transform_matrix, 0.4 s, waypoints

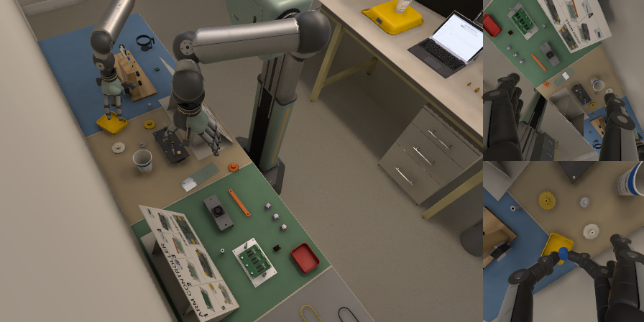R 637 -154 1060, -1 0 -100, 58 82 0, 9, tips 0 -14 144, 23 78 145, 0 13 146, -23 78 145. L 559 370 1362, 0 -1 -100, 78 -63 0, 126, tips 0 76 145, 23 -74 147, 0 -74 147, -23 -74 147. Base. Camera 801 883 2160, -35 -41 -84, -84 54 8
right matrix: -0.817 0.576 -0.006 0.637 0.576 0.817 0.001 -0.154 0.005 -0.002 -1.000 1.060; gripper: 0.009; thumb: 0.000 -0.014 0.144; index: 0.023 0.078 0.145; middle: 0.000 0.013 0.146; ring: -0.023 0.078 0.145
left matrix: 0.632 0.775 0.000 0.559 0.775 -0.632 -0.007 0.370 -0.005 0.004 -1.000 1.362; gripper: 0.126; thumb: 0.000 0.076 0.145; index: 0.023 -0.074 0.147; middle: 0.000 -0.074 0.147; ring: -0.023 -0.074 0.147
base: 0.000 0.000 0.000

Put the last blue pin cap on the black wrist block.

right matrix: -0.817 0.577 -0.006 0.637 0.577 0.817 0.003 -0.159 0.007 0.000 -1.000 1.060; gripper: 0.000; thumb: 0.000 0.001 0.137; middle: 0.000 -0.011 0.134
left matrix: 0.633 0.774 0.000 0.559 0.774 -0.633 -0.003 0.364 -0.002 0.002 -1.000 1.364
